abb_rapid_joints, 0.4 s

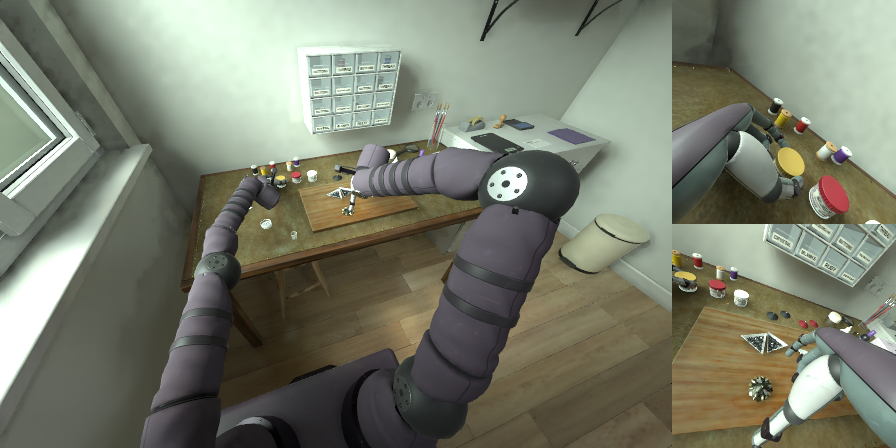R joints 14 17 15 112 -72 28 79, 660 -287 98, 7 15 -99, 91 -42 0, 80, tips 15 -24 138, 15 109 140, 6 35 79, -9 32 70, -22 32 62. L joints -2 87 55 21 59 -25 -57, 966 -44 34, 67 -61 -42, -67 -74 0, 26, tips 15 -10 139, 15 -66 140, 7 -37 66, -9 -36 57, -22 -35 52. Torso joints 331. Camera 51 -26 628, 67 -21 -71, -31 -95 0
T_ROB_R: MoveAbsJ [14.0,17.2,14.8,111.5,-71.7,27.9,78.9], vmax, fine, tool0;
T_ROB_R: g_MoveTo 80.3;
T_ROB_R: Set_thumb [15.3,-23.6,137.7];
T_ROB_R: Set_index [14.9,108.6,140.4];
T_ROB_R: Set_middle [6.4,34.9,79.5];
T_ROB_R: Set_ring [-8.6,32.5,69.8];
T_ROB_R: Set_little [-22.4,31.8,62.3];
T_ROB_L: MoveAbsJ [-2.2,87.3,55.3,20.9,59.3,-25.4,-56.7], vmax, fine, tool0;
T_ROB_L: g_MoveTo 25.8;
T_ROB_L: Set_thumb [15.3,-10.4,139.5];
T_ROB_L: Set_index [15.1,-65.6,140.1];
T_ROB_L: Set_middle [6.8,-36.9,66.2];
T_ROB_L: Set_ring [-8.7,-36.1,57.4];
T_ROB_L: Set_little [-22.5,-34.9,52.0];
Set_torso [331.2];

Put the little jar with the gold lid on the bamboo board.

T_ROB_R: MoveAbsJ [8.9,18.9,14.7,109.2,-73.1,37.2,87.0], vmax, fine, tool0;
T_ROB_R: g_MoveTo 45.8;
T_ROB_R: Set_thumb [15.3,-0.3,139.7];
T_ROB_R: Set_index [14.9,85.2,140.4];
T_ROB_R: Set_middle [6.3,34.9,79.6];
T_ROB_R: Set_ring [-8.7,32.4,69.2];
T_ROB_R: Set_little [-22.3,31.7,61.8];
T_ROB_L: MoveAbsJ [3.3,77.4,52.5,40.0,56.4,-29.8,-47.3], vmax, fine, tool0;
T_ROB_L: g_MoveTo 10.3;
T_ROB_L: Set_thumb [16.2,-27.0,137.5];
T_ROB_L: Set_index [17.1,-50.4,135.3];
T_ROB_L: Set_middle [6.8,-36.7,66.4];
T_ROB_L: Set_ring [-8.7,-36.2,57.4];
T_ROB_L: Set_little [-22.5,-34.5,52.4];
